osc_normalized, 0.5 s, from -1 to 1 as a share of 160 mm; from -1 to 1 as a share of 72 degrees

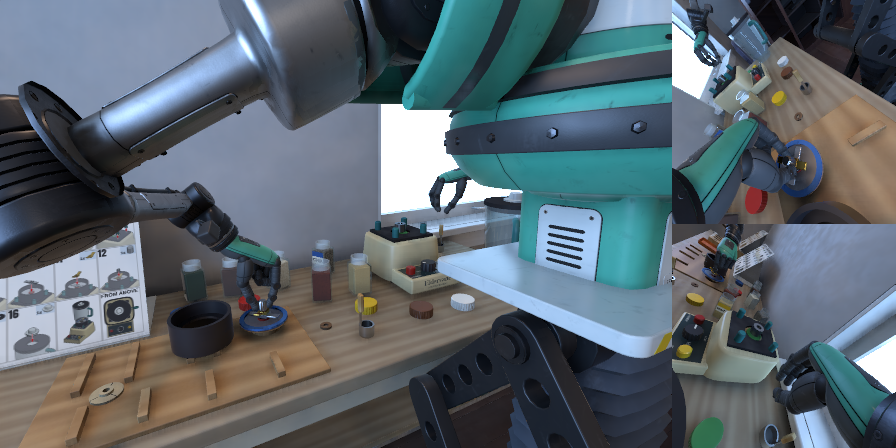R 539 -271 150, 12 24 -96, 42 87 26, 10, tips 15 35 124, 21 59 125, 4 60 125, -12 60 122, -27 62 109. L 371 289 55, 0 0 -100, -5 100 0, 3, tips 17 -33 124, 17 -57 126, 7 -45 63, -11 -42 56, -22 -42 51. Base. Camera -214 372 343, 90 -36 -24, -38 -92 -3

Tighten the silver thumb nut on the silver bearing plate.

[0.000, 0.000, 0.000, 0.000, 0.000, 0.000, 0.80, 0.000, 0.000, 0.000, 0.000, 0.000, 0.000, 0.000, 0.000, 0.000, 0.000, 0.000, 0.000, 0.000, 0.000, 0.000, 0.000, -0.002, 0.002, -0.003, 0.002, -0.295, 1.00, 0.000, 0.000, 0.000, 0.000, 0.000, 0.000, 0.000, 0.000, 0.000, 0.000, 0.000, 0.000, 0.000, 0.000, 0.000, 0.000, 0.000, 0.000]
